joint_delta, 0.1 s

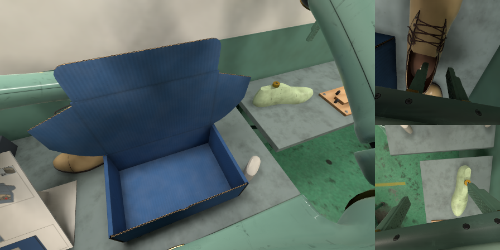R joints 114 9 92 68 25 128 -42, 424 -556 331, -4 17 -98, 99 16 -1, 110. L joints 99 18 -119 76 120 -69 -17, 540 100 94, 5 -8 -100, 100 -2 5, 35. Torso joints 385. Base. Head -20 52. Camera 121 -26 566, 58 -21 -78, -34 -94 0

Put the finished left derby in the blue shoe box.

L479490496485481512500493
